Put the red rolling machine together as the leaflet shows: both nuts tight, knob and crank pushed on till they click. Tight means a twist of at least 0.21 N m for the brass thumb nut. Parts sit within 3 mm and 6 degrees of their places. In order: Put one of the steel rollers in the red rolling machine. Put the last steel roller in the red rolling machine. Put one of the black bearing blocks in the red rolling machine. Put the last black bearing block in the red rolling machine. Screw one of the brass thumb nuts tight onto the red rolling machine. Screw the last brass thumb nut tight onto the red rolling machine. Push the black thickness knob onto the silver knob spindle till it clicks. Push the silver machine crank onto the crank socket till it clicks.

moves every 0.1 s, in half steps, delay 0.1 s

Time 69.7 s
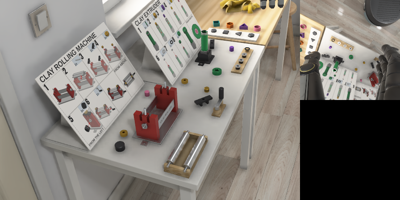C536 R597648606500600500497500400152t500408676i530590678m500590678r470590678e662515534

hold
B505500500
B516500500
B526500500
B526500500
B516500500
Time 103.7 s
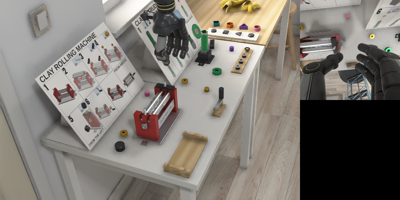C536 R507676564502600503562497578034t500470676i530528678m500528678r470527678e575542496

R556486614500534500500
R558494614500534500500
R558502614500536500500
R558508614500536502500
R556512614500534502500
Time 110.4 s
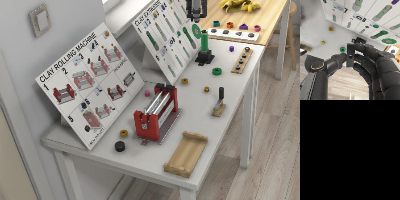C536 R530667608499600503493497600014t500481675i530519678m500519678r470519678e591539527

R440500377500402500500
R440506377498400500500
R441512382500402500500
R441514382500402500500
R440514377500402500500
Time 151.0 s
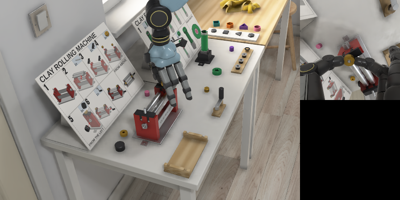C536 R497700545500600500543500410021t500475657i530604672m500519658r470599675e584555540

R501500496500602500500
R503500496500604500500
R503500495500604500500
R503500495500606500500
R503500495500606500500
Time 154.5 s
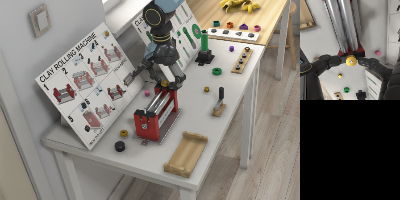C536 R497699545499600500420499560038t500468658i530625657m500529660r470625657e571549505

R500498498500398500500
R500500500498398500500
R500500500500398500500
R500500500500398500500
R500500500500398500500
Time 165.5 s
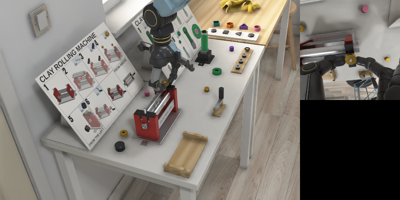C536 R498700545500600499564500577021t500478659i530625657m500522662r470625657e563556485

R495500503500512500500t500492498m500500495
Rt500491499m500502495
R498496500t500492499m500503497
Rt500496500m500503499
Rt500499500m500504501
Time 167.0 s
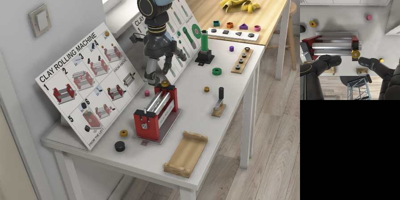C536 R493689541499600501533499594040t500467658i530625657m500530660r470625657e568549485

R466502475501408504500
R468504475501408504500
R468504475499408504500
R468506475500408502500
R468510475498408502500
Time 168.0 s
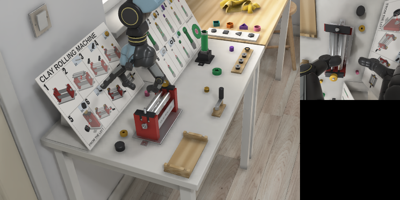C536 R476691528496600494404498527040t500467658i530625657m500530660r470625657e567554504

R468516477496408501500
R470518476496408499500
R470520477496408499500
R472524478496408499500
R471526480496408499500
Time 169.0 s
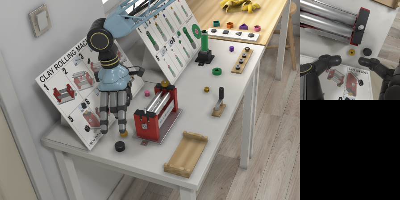C536 R461704517513599495495496400040t500468658i530625657m500530660r470625657e553585514

R486548487500420498500
R493550493500448498500
R496544497500474500500
R500528500
hold
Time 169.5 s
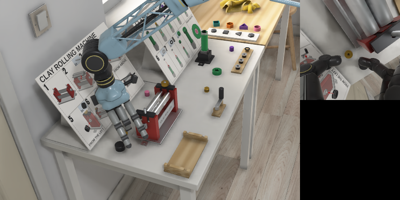C536 R458716515516599503545495411040t500468658i530625657m500530660r470625657e550595512

hold
hold
R498516500
R498532498
R499546496502500498500
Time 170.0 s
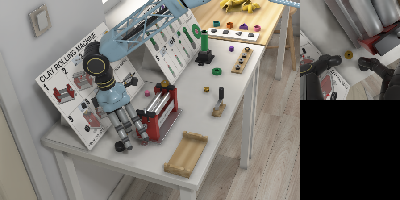C536 R458717515515599503544496411040t500468658i530625657m500530660r470625657e550595512

R498546498t500503500m500498500
R498538498t500507500m500495500
R500526500t500510500m500492500
Rt500510500m500490500
Rt500498499i500499501m500500499r500499501
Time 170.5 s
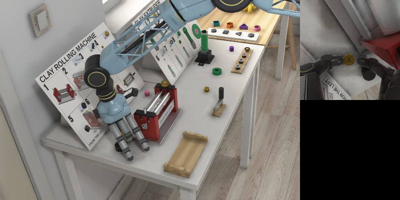C536 R458728515516599504544496410030t500473658i530625657m500526660r470625657e547603511

R500502498t500499499i500495504m500497498r500495504
Rt500501498i500493506m500494497r500493506
Rt500503498i500492506m500493497r500492506
R500500500t500504499i500492506m500494498r500492506
R500494502t500505499i500492506m500494498r500492506
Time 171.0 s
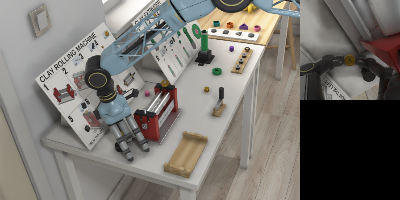C536 R458728515516599504544496411023t500475657i530617663m500521659r470619661e548603511

R500484502i500492505r500492506
R500472500i500492505m500493498r500492505
R500464498i500492505r500492505
R500472500i500492505r500492505
R500488500i500492505r500492505
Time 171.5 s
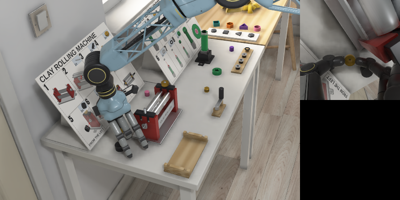C536 R458722515516599504544496410023t500476657i530605671m500522660r470608669e549599511

Ri500491504r500492505
Ri500494503r500491504
R500494500
R500474500i500498501r500495502
R502448500500498500500
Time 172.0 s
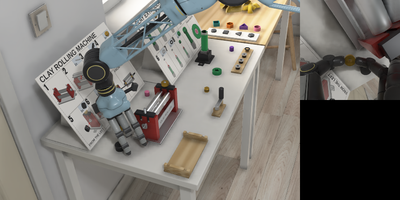C536 R458721515516599504544496410023t500476658i530596676m500522660r470596675e549599511

R504414499500494500500
R506390499498488500500
R511376498498470500500
R521378496500452500500
R537384491500444498500
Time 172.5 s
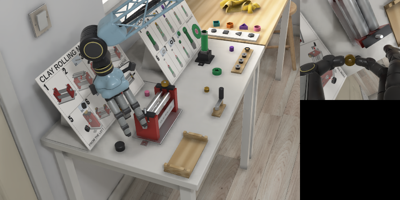C536 R460696514515599506558496419023t500476658i530595676m500522660r470594676e556577512

R551398488498444498500
R566434485498448498500
R577478485500456498500
R564532485500472498500
R543568488498486498500
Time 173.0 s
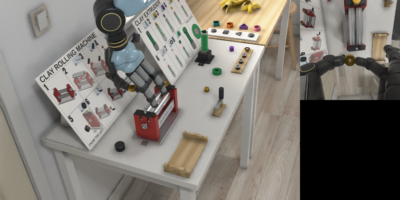C536 R474679511511599512587496451022t500476658i530595676m500522660r470594676e568557514

R522574494498496498500
R509556498
R502526498
R500510500
hold
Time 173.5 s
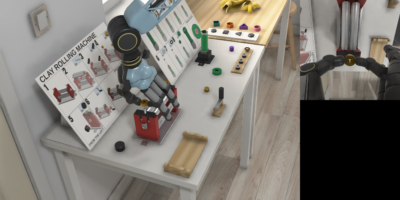C536 R480693510511599512590495456022t500476658i530595676m500522660r470594676e567560515

hold
R500504500500500502500
R500508500498500502500
R500510500
R498508500
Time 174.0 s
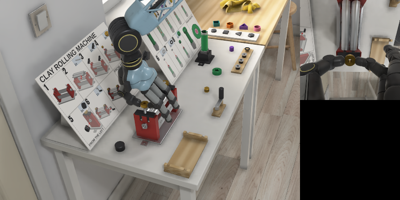C536 R480694510510599511590495456022t500476658i530595676m500522660r470594676e566560515

R498506498
R498506498
R500508498
R500510500
R500510500
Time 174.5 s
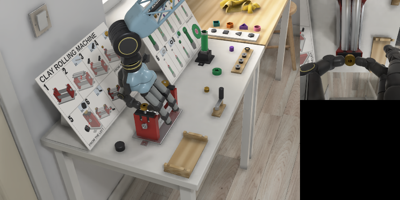C536 R479696509510599511590496456022t500476658i530595676m500521660r470594676e566561515

R500512500
R502510500
R502506500
hold
R500502500
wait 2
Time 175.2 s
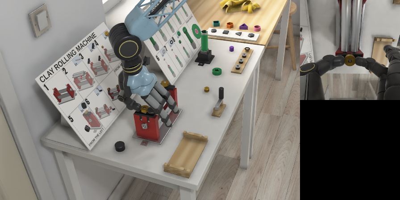C536 R479699509510599511590496456022t500476657i530595676m500521660r470594676e565563515

R502502500500544500500t500507497i500503498m500487494r500503499
R502502500500588500500t500512495m500481490r500504499
R502502500500608500500t500512494i500502499m500480489r500501500
R502502500498610500500t500513494i500499501
R504500501498610500500r500497501
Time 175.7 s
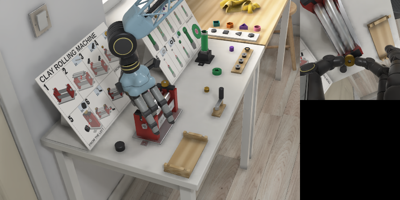C536 R479699509515599503549496413021t500476657i530597675m500520659r470597675e564564513

R504500501498610500500m500481490
R504500499498610500500
R506502499498610500500
R507502497498610500500
R507500497498608500500
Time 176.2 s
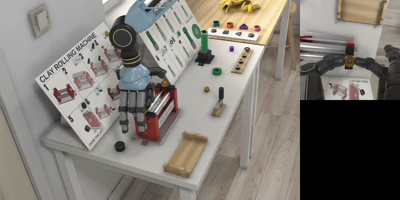C536 R479699509511599488452495412021t500477657i530595676m500520659r470595676e564562511

R507500495498608500500
R507500495498610500500
R506500493498610500500
R506500493498608500500
R504500491500606500500
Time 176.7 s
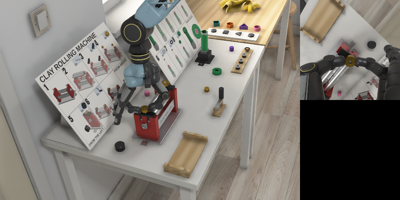C536 R479699509496598483400495493021t500478657i530595676m500521659r470595676e567555505

R504500491500602500500
R504500491500598500500
R502500490500596500500
R502500490500596500500
R500500490500594500500e493500405
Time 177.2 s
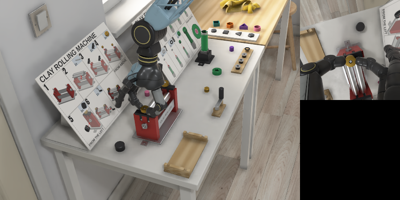C536 R479699510484598493441496581021t500478657i530595676m500522659r470595676e568549486

R500500490500590498500e492508400
R500500490500588498500
R500500490500586498500
R500500490502584498500
R498500489502584498500
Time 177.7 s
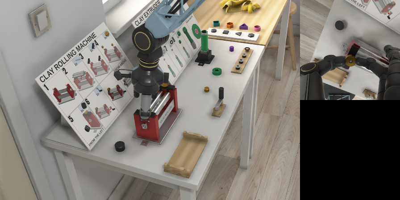C536 R479699510485599505518498598021t500479657i530595676m500523659r470595676e565554463

R498500491502584500500t500509496i500499500m500480490
R498502491500582500500t500504498m500490496
R500500492500582498500t500499500i500501500m500499500
R500502492500580498500i500501500m500499500
R500500492502556498500t500499500m500499500
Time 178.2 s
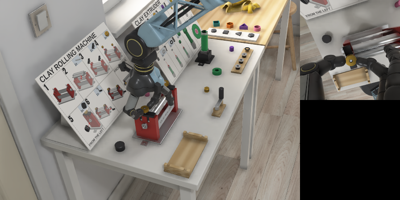C536 R479699510492599513576497564023t500478657i530596676m500524660r470595676e563562448

R499498496502524500500t500499500m500499500
R498498500500506500500t500498500m500500499
Rt500493500i500505497m500503498r500505497
Rt500490501i500517491m500508498r500516491
Rt500491501i500517490m500508499r500517491
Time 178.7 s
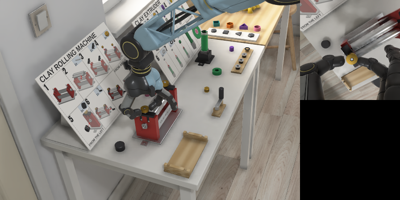C536 R479699509495599514587497549030t500474657i530598675m500528660r470597675e562567443

Ri500516489m500505500r500521487
Ri500511492m500500501r500515489
Ri500511491r500510492
Ri500507494r500504496
Rm500499500r500505496
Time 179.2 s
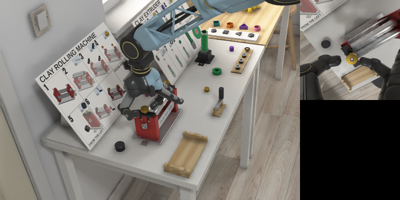C536 R479699509495599514587497549043t500467658i530621660m500533660r470620661e561567442

Ri500505496r500505496
hold
Rr500501499
R502498502500488500500t500502500i500501499m500497500
R503498507500456500500t500503499i500499501m500497499
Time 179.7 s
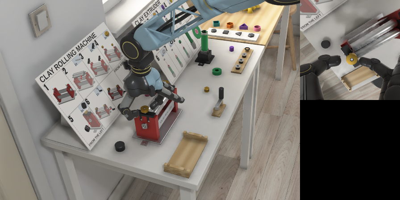C536 R479699509495599514587497550042t500466658i530625657m500532660r470623658e561567443

R504498511500430500500t500501500i500500499m500499500
R504498509498420500500i500500499m500499500r500502498
R501500504498416500500i500501499
R500500502498414500500e510464571
R500498500498414500500r500503497
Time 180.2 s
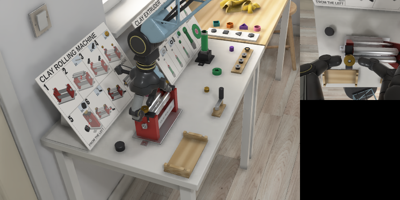C536 R479699511487599507530497595038t500468658i530625656m500529660r470623659e564556460

R500498500498412498500
R500498502498412498500
R500500502500408498500
R500500500500406498500
R500500500500404498500
